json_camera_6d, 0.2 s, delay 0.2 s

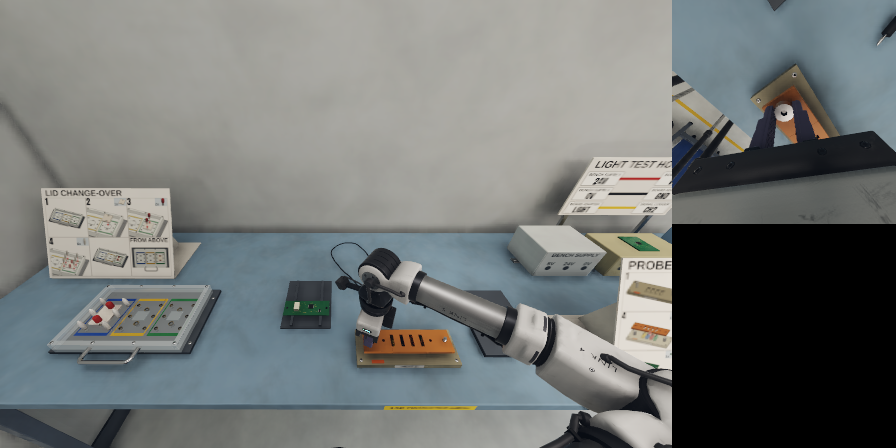R 83 270 575, 0 82 57, 38 -52 76, 24. Base. Camera 612, 0 -82 -57
{"arm": {"position": [0.083, 0.270, 0.575], "rotation": [-0.923, -0.217, 0.317, 0.384, -0.523, 0.761], "gripper": 0.024}, "base": [0.000, 0.000, 0.000]}

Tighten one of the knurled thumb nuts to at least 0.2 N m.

{"arm": {"position": [0.083, 0.270, 0.576], "rotation": [-0.923, -0.217, 0.317, 0.384, -0.523, 0.761], "gripper": 0.035}, "base": [0.000, 0.000, 0.000]}
